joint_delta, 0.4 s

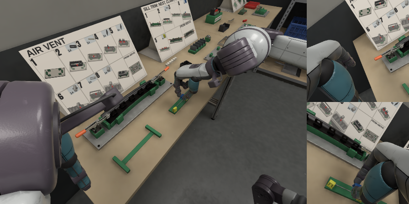R joints 116 24 -76 127 46 -104 86, 624 88 58, 8 1 -100, 99 9 8, 0, tips 21 43 153, 24 70 155, 9 54 87. L joints 15 82 50 121 77 -88 34, 580 531 183, 0 0 -100, -99 -17 0, 83, tips 21 14 152, 22 -126 154, 9 -54 93. Torso joints 278. Camera 353 483 493, 52 -46 -72, -66 -75 0

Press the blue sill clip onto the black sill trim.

R504488502485502500496500t502513496i502488496m500500494 L500500500499500501499499t500500500i500497499m500500500
